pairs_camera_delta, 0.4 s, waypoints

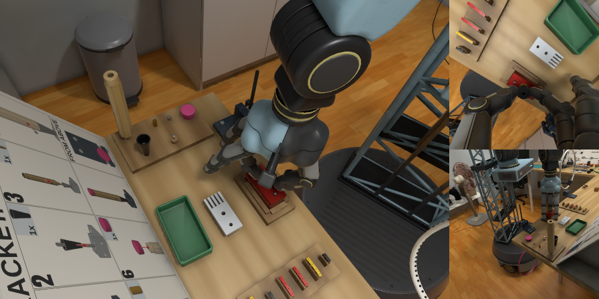R 76 44 589, -7 55 83, -90 -39 18, 19, tips 0 -23 175, 30 97 176, 0 19 177, -30 95 176. Camera 578, 7 -56 -83

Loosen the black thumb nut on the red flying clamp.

position x=+0 y=+1 z=+0 rotation rx=+3.0 ry=-26.9 rz=-41.4 grip=-15 thumb thumb_x=+0 thumb_y=+14 thumb_z=-5 index index_x=+0 index_y=+0 index_z=+0 middle middle_x=+0 middle_y=-21 middle_z=-9 ring ring_x=+0 ring_y=+0 ring_z=+0
